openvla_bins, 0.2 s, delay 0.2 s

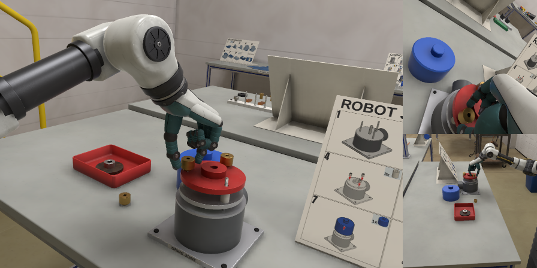R -24 44 570, -8 94 33, 78 -15 60, 18, tips 15 24 124, 15 70 125, 6 44 69, -10 41 62, -22 40 56. Base. Camera 387, 8 -94 -33

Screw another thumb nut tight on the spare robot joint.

128 128 128 132 80 112 47 128 128 128 128 128 128 128 128 129 128 128 129 128 128 129 128 128 128
